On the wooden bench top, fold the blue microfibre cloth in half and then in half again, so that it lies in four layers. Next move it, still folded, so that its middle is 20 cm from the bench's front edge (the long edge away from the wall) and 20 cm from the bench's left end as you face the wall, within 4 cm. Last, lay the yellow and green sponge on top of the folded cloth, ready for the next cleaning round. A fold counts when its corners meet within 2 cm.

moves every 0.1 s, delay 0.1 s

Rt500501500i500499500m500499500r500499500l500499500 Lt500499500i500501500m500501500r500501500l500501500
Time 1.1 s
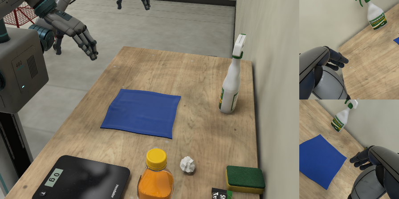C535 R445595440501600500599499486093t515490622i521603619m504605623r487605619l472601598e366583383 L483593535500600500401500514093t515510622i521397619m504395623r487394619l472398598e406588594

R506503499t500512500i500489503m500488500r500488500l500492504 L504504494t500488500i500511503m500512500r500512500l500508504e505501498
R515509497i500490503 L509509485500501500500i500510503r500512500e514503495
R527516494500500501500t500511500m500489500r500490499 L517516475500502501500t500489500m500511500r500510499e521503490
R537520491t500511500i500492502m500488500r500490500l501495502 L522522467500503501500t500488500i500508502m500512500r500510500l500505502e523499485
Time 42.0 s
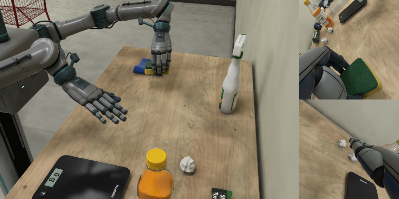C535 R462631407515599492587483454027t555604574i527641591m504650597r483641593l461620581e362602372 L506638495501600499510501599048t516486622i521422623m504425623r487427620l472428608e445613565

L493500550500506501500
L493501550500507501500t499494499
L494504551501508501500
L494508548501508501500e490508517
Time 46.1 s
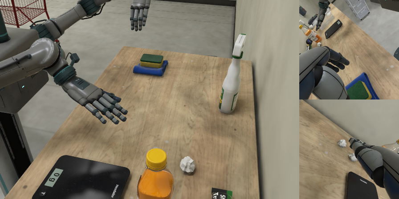C535 R462631407514599492587483454027t555604574i527641591m504650597r483641593l461620581e362602372 L486614545500600500527500596088t515504622i521402621m504401623r487401619l472402601e427608591

hold
hold
hold
hold
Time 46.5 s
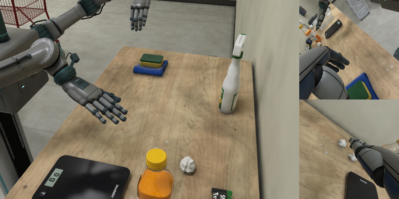C535 R462631407515599492587483454027t555604574i527641591m504650597r483641593l461620581e362601372 L486614545500600500527500596088t515504622i521402621m504401623r487401619l472402601e427608591

hold
hold
hold
hold
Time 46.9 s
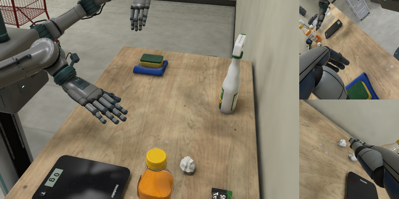C535 R462631407514599492587483454027t555604574i527641591m504650597r483641593l461620581e362601372 L486614545500600500527500596088t515504622i521402621m504401623r487401619l472402601e427608591

done
